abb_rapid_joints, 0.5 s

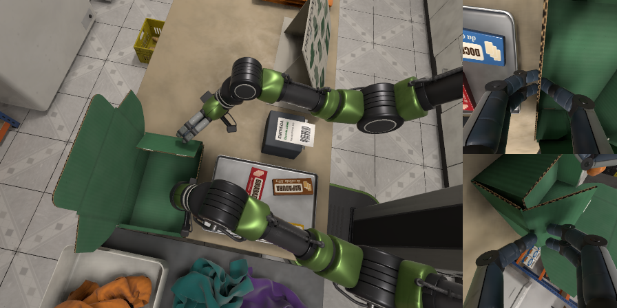R joints -7 26 78 6 -74 -58, 751 -47 100, 59 68 -44, -5 57 82, 12, tips 0 -12 140, 12 18 144, -12 15 144. L joints -9 24 85 -2 -63 -164, 685 107 60, 8 -15 -98, 100 6 7, 0, tips 0 6 143, 12 -8 145, -12 -7 146. Torso joints 588. Base. Camera 590 201 727, 3 -34 -94, -97 -24 5
T_ROB_R: MoveAbsJ [-6.7,26.1,78.0,5.6,-74.3,-58.2], vmax, fine, tool0;
T_ROB_R: g_MoveTo 11.7;
T_ROB_R: Set_thumb [0.0,-12.3,140.4];
T_ROB_R: Set_index [11.5,17.7,143.6];
T_ROB_R: Set_middle [-11.5,15.2,143.7];
T_ROB_L: MoveAbsJ [-9.2,23.6,84.9,-2.3,-63.5,-164.0], vmax, fine, tool0;
T_ROB_L: g_MoveTo 0.0;
T_ROB_L: Set_thumb [0.0,6.1,143.3];
T_ROB_L: Set_index [11.5,-7.8,145.2];
T_ROB_L: Set_middle [-11.5,-7.2,145.8];
Set_torso [588.3];
Set_base [0.0,0.0,0.0];

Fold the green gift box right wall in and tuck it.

T_ROB_R: MoveAbsJ [-10.9,29.8,75.9,-4.6,-79.7,-60.4], vmax, fine, tool0;
T_ROB_R: g_MoveTo 59.1;
T_ROB_R: Set_thumb [0.0,-35.7,145.4];
T_ROB_R: Set_index [11.5,45.4,147.6];
T_ROB_R: Set_middle [-11.5,35.1,146.7];
T_ROB_L: MoveAbsJ [-9.2,23.4,83.8,-2.4,-62.7,-163.9], vmax, fine, tool0;
T_ROB_L: Set_thumb [0.0,-15.4,131.1];
T_ROB_L: Set_index [11.5,10.3,136.5];
T_ROB_L: Set_middle [-11.5,11.3,136.4];
Set_base [-0.1,0.0,0.0];
